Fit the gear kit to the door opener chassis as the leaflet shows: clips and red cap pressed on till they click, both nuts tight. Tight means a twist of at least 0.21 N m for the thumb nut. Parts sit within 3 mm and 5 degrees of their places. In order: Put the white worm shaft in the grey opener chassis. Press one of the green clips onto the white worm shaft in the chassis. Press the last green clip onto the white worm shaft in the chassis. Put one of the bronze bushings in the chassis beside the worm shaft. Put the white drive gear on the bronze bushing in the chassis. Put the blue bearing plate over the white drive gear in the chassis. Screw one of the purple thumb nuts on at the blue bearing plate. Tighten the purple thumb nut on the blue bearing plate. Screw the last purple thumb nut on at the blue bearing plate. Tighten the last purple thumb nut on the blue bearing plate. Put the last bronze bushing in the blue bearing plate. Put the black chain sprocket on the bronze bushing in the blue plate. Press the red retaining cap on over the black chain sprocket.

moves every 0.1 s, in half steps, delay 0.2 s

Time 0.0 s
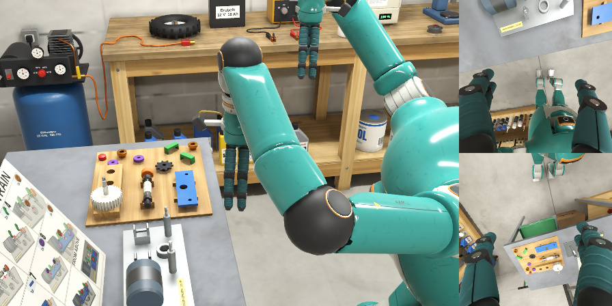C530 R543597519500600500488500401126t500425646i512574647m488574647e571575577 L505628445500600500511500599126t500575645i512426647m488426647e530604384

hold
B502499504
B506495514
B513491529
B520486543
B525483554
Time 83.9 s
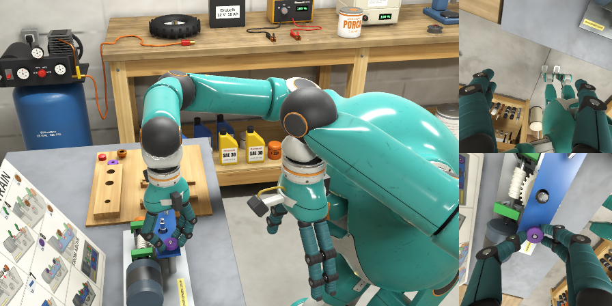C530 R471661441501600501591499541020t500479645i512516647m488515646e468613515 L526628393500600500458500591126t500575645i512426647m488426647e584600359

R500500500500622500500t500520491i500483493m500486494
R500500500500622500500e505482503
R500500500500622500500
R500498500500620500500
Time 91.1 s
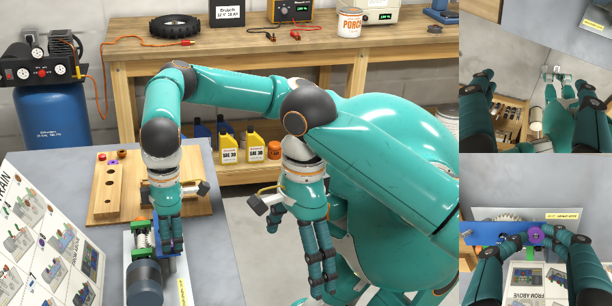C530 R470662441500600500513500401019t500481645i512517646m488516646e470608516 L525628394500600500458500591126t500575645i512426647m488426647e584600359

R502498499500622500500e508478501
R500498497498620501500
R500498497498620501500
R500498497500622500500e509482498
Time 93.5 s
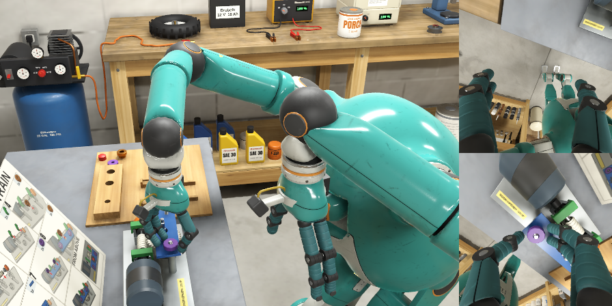C530 R471662441500600500409500541036t500473645i512526647m488526647e474597515 L525628393500600500458500591126t500575645i512426647m488426647e584600359

R500502500500378500500
R502500499500380500500e493516501
R500502500500378500500
R500500500500380500500
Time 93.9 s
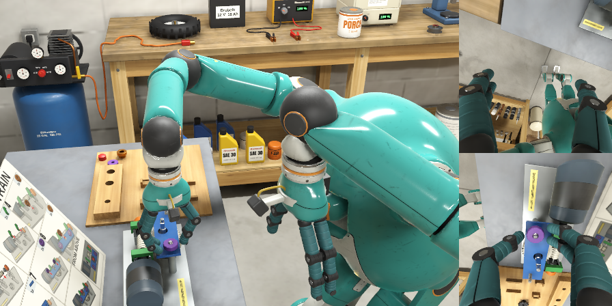C530 R470662441500600500411500455036t500473645i512526647m488526647e472602516 L526628393500600500458500591126t500575645i512426647m488426647e585600359

R500500500500380500500e494516500
R500498500500380500500
R500500500500378500500
R500502500500380500500e496514495
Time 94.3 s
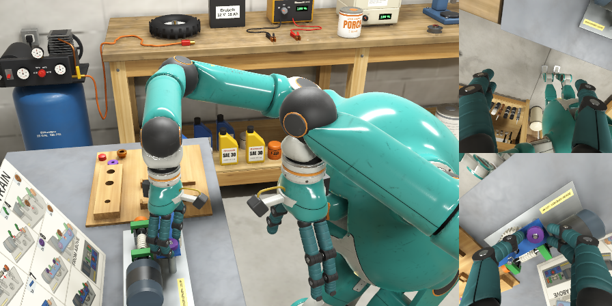C530 R471661441500600499490499400036t500473645i512526647m488526647e470606516 L526628393500600500458500591126t500575645i512426647m488426647e585600359

R500500500500380500500
R500498500500380500500
R500500500500378500500e498512494
R499500498500378500500
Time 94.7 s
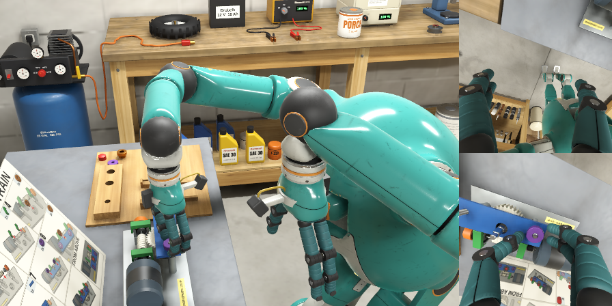C530 R471662441501600500571499430036t500473645i512526647m488526647e469610515 L526628393500600500458500591126t500575645i512426647m488426647e585600359

R499500498500378500500
R500502500500380500500e497512497
R500500500498378501500
R501500502498380501500
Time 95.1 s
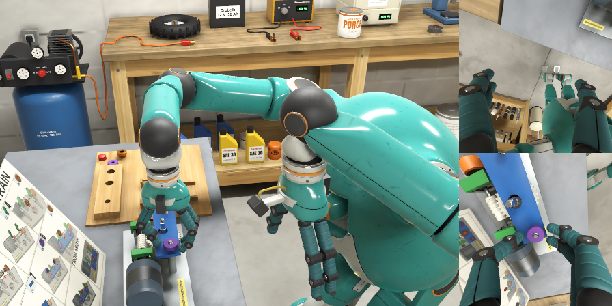C530 R470662441501600500600499501036t500473645i512526647m488526647e469613515 L526628393500600500458500591126t500575645i512426647m488426647e585600359

R503500500500380500500t500503500i500497500m500497500e499508498
R502500499501388502500t500505500i500495500m500495500
R499500498500402500500t500505500i500495500m500495500
R500502500500436500500t500505500i500495500m500495500
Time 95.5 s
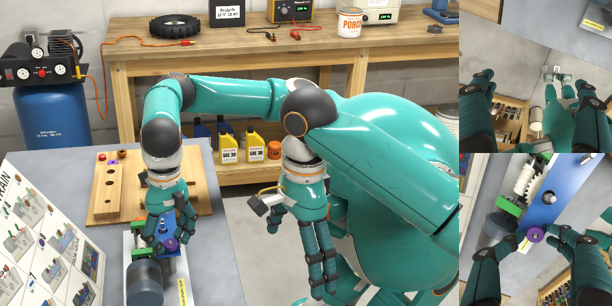C530 R471662441500600500562499578034t500474645i512525647m488525647e468615514 L525628393500600500458500591126t500575645i512426647m488426647e585600359

R500500500500474500500t500505500i500495500m500495500
Rt500502500i500495500m500495500
Rt500499500i500495500m500495500
R500500500500504500500t500504499i500497499m500498499
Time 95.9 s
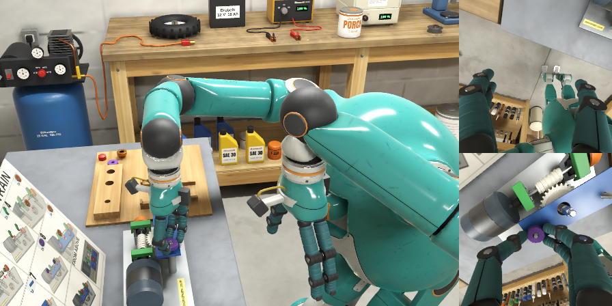C530 R470662441500600501528499596023t500479646i512520647m488519647e468616514 L525628393500600500458500591126t500575645i512426647m488426647e585600359

R500500500500532500500t500513496i500492497m500493497
R500500500500568500500t500521492i500486495m500487495e501490504
R500500500500594500500t500523490i500484493m500485494
R501500502500610500500i500483493m500484494
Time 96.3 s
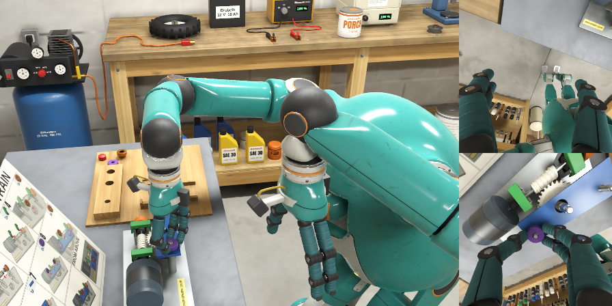C530 R470662440500600501551499586020t500481646i512518647m488517646e468616514 L525628393500600500458500591126t500575645i512426647m488426647e584600359

R501498502500618500500e501484504
R503498500500618500500t500522490
R503498500500620500500
R503500500500618500500e503490503
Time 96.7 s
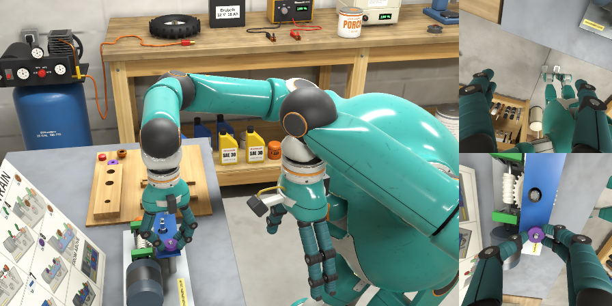C530 R470662441500600500598500519019t500481645i512517646m488516646e468613515 L525628393500600500458500591126t500575645i512426647m488426647e584600359

R503500500500616500500
R504498499500618500500e504484502
R503500497500618500500
R503500497499618498500e505480503
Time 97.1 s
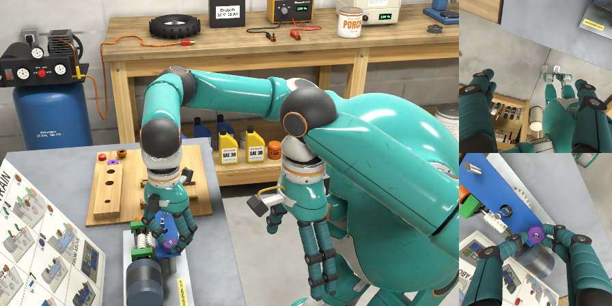C530 R470662441500600500584500446019t500481645i512517646m488516646e469612515 L525628393500600500458500591126t500575645i512426647m488426647e584600359

R503498497499618498500
R503498497500618500500
R503498497500618500500
R503498497500618500500e507480502
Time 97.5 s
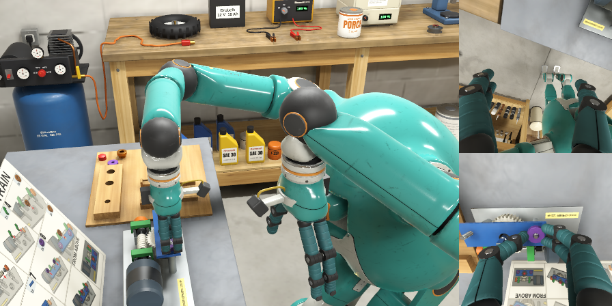C530 R470662441500600500512500401019t500481645i512517646m488516646e470608516 L525628393500600500458500591126t500575645i512426647m488426647e584600359

R502498496498618501500
R502498496498618501500e508478501
R500498497497618500500
R500498497499616498500e508480501
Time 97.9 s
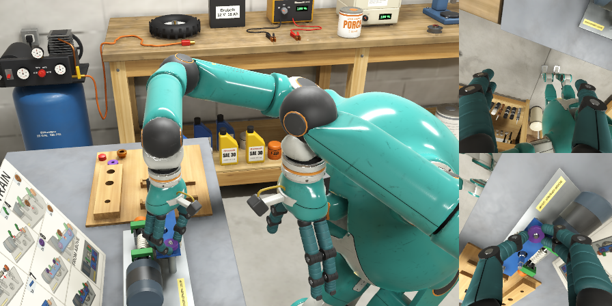C530 R471662441499600500424500435019t500481645i512517646m488516646e471603516 L526628393500600500458500591126t500575645i512426647m488426647e585600359

R500498497500610500500
R499498498500600500500
R499498498498582501500
R499498498498564501500e509482498
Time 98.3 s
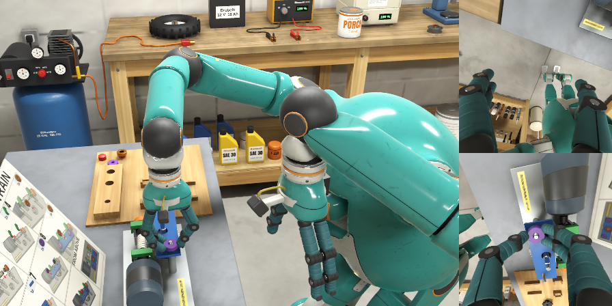C530 R471662441500600500401500510019t500481645i512517646m488516646e473600515 L526628393500600500458500591126t500575645i512426647m488426647e585600359

R499498498500556500500
R499498498500554500500
R498498501500554500500
R498498501500552500500
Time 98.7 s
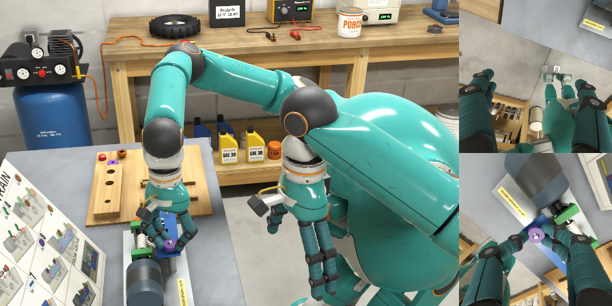C530 R471662441500600500414500552019t500481645i512517646m488516646e474597515 L526628393500600500458500591126t500575645i512426647m488426647e585600359

R498498501500542500500
R498498501500528500500
R500500500500494500500
R500500500500486500500
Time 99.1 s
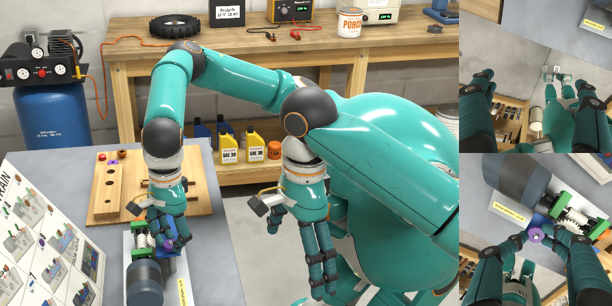C530 R471662441500600500432500573019t500481646i512517646m488516646e475596515 L526628393500600500458500591126t500575645i512426647m488426647e585600359

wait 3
Rt500517493i500488496m500489496
Rt500506498i500496499m500496499
Rt500499500i500501500m500501500
Rt500498500i500502500m500502500
Rt500497500i500503500m500503500
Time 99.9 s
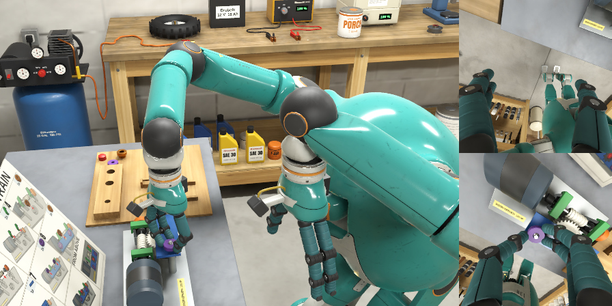C530 R471662441500600500428500570022t500479646i512519647m488518647e474597515 L526628393500600500458500591126t500575645i512426647m488426647e585600359

Rt500497500i500503500m500503500
hold
Rt500499500m500503500
R500496500
R500480500
R498460504
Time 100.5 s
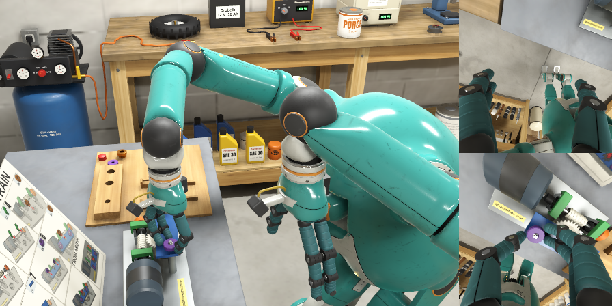C530 R471662441500600500429500570029t500476646i512522647m488522647e474597515 L526628393500600500458500591126t500575645i512426647m488426647e585600359

R490444525500496500500
R475440551500492500500t500497500i500504500m500504500
R458460578500488500500t500495500i500505500m500505500e491482573
R447486595500484500500e486494588
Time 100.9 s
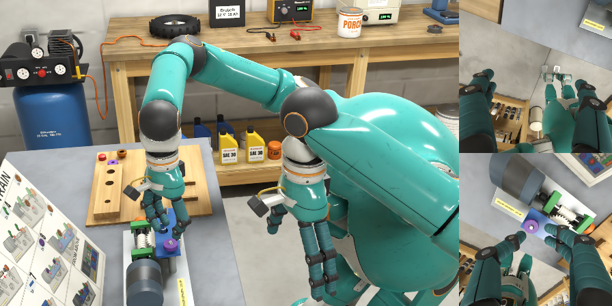C530 R469653444500600500427500569030t500476646i512522647m488523647e475594517 L526628393500600500458500591126t500575645i512426647m488426647e585600359

R447504601502480499500e486508594
R449512604502478499500e488516594
R449516604500476500500e493520593
R447514604500474500500e499520591
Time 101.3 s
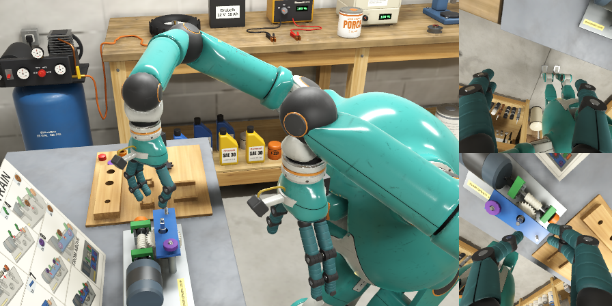C530 R458650464500600500419500559039t500471646i512527647m488527647e473593536 L525628393500600500458500591126t500575645i512426647m488426647e585600359

R447516604502472499500
R445516605503472500500
R445514602501472502500
R445512602500472500500
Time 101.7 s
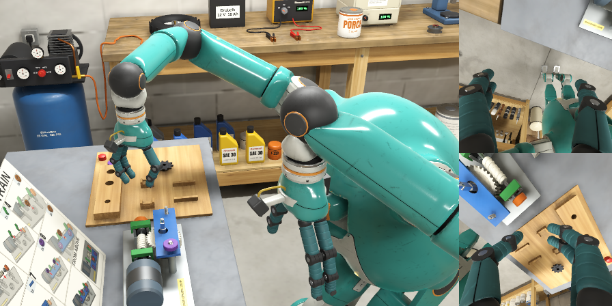C530 R447653487500600500409500542039t500471646i512527647m488527647e472597555 L526628393500600500458500591126t500575645i512426647m488426647e585600359

R448514602500474500500e519514563
R447518604500474500500
R447520604501474502500
R448524605501476502500
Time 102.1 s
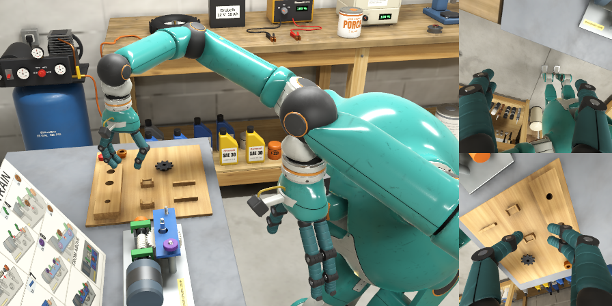C530 R435656509500600499403500523039t500471646i512527647m488527647e475602571 L526628393500600500458500591126t500575645i512426647m488426647e585600359

R450526601500478500500
R456530593500482500500
R464534578501486502500
R470538560501490502500
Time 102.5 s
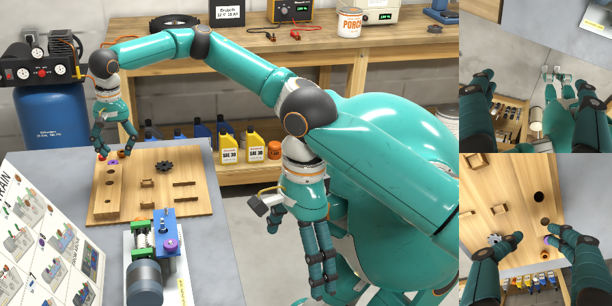C530 R424662532500600499400500506039t500471646i512527647m488527647e479607581 L526628393500600500458500591126t500575645i512426647m488426647e585600359

R480536538
R490532519500498500500
R497518508e500498500
R500506503
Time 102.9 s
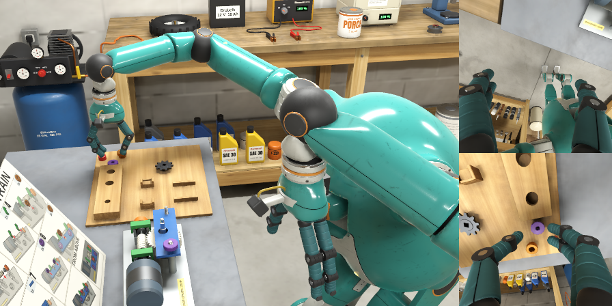C530 R419670543500600500400500500039t500471646i512527647m488527647e481610585 L525628393500600500458500591126t500575645i512426647m488426647e585600359

R499498498501500502500
hold
hold
R502516499
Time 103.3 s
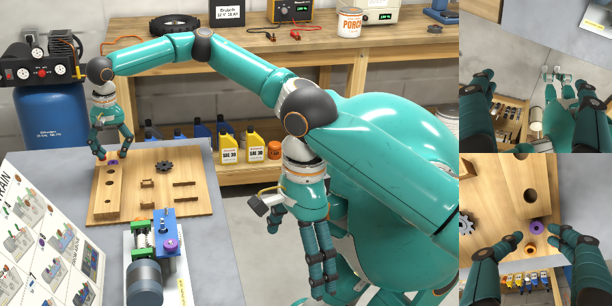C530 R419671544500600500400500499039t500471646i512527647m488527647e481610585 L526628393500600500458500591126t500575645i512426647m488426647e585600359

R500530497
R499534498
R499526498
R500516500
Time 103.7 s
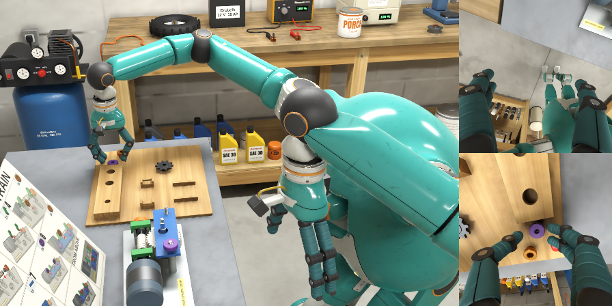C530 R419675543500600500400500499039t500471646i512527647m488527647e480611585 L526628393500600500458500591126t500575645i512426647m488426647e585600359

hold
hold
Rt500505500i500495500m500496500
Rt500506500m500495500
Rt500506500i500494500m500495500
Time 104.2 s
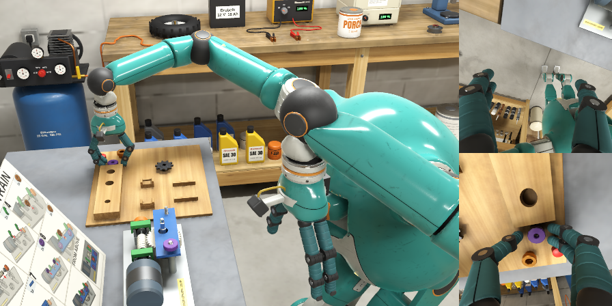C530 R419678543500600500400500499039t500471646i512527647m488527647e480612585 L526628393500600500458500591126t500575645i512426647m488426647e585600359

Rt500506500i500494500m500495500
Rt500506500i500494500m500495500
Rt500506500i500494500m500495500
Rt500501500i500499500m500495500
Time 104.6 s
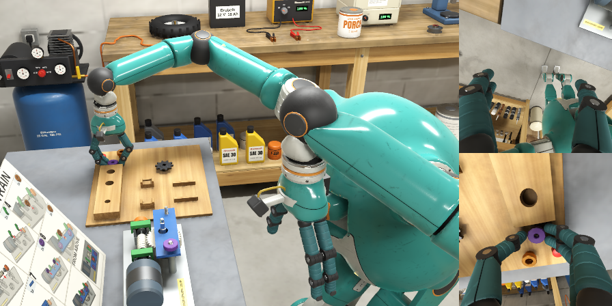C530 R419678543500600500400500499027t500478646i512521647m488522647e480612585 L526628393500600500458500591126t500575645i512426647m488426647e585600359

Rt500505498i500497499m500497499
Rt500510496i500493497m500494498
Rt500515494i500489496m500491496
Rm500490496
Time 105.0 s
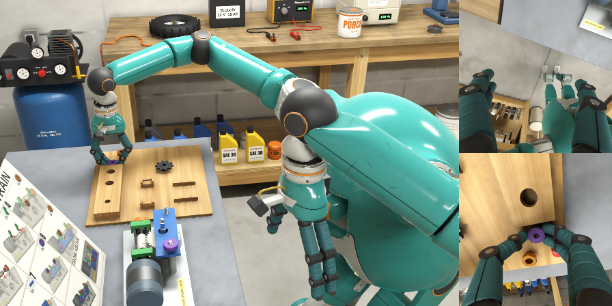C530 R419678543500600500400500499022t500480646i512519647m488519647e480612585 L526628393500600500458500591126t500575645i512426647m488426647e585600359

R500496500i500489496
R500478500m500490497
R502458496500496500500
R515446477500476500500
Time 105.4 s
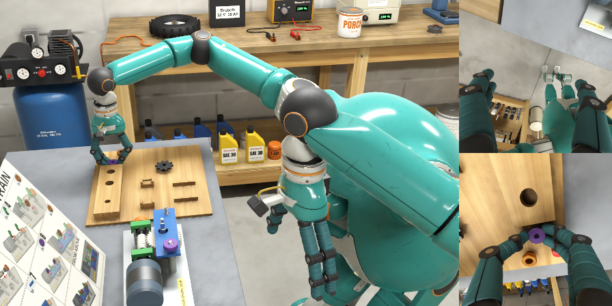C530 R419677543500600500400500499020t500482645i512518647m488519646e480612585 L526628393500600500458500591126t500575645i512426647m488426647e585600359

R528444455500454500500
R534454442500436500500
R533470440502430499500e494482481
R531478444502426499500
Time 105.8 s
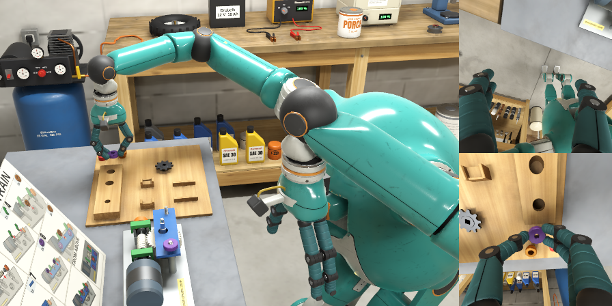C530 R422667538499600500402499482020t500482645i512518647m488519646e480610585 L526628393500600500458500591126t500575645i512426647m488426647e585600359

R531482450499426498500
R531486453499426498500
R528488455500426500500
R526488457500426500500
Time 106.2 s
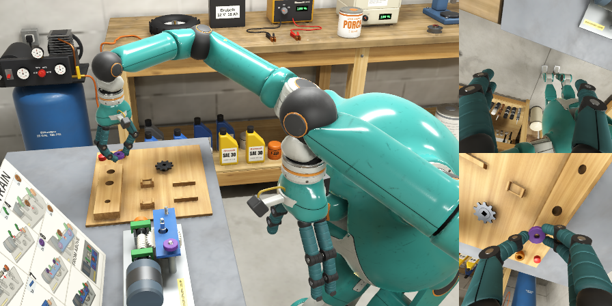C530 R429662526500600500425500433020t500482645i512518647m488519646e479607581 L526628393500600500458500591126t500575645i512426647m488426647e584600359

R526490457499428498500
R527490458499428498500e492492481
R527488461500426500500e493488480
R526488459500426500500
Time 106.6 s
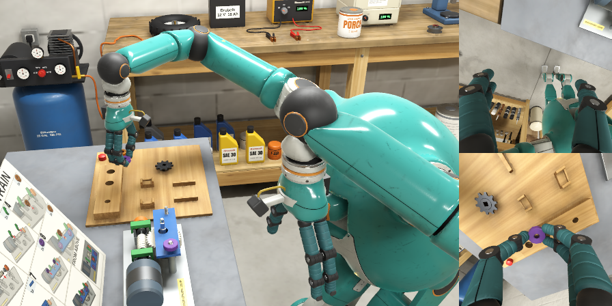C530 R435659516500600500478500402020t500482645i512518647m488519646e477606577 L526628393500600500458500591126t500575645i512426647m488426647e584600359

R526490459500426500500
R525490458500426500500
R524492461500426500500
R526492459500426500500e491494474
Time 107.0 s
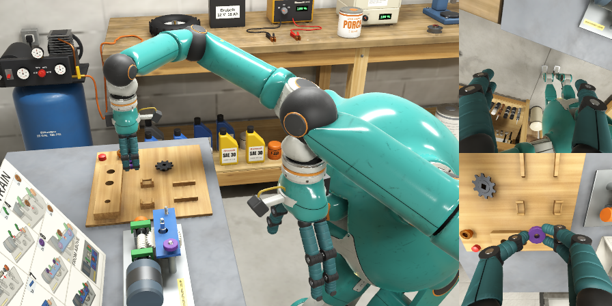C530 R440657508500600500526500404020t500482645i512518647m488519646e475605574 L526628393500600500458500591126t500575645i512426647m488426647e584600359

R526490459500426500500e491494474
R528490455500426500500e490494469
R526492457500428500500e490496469
R526492457500426500500e490498469
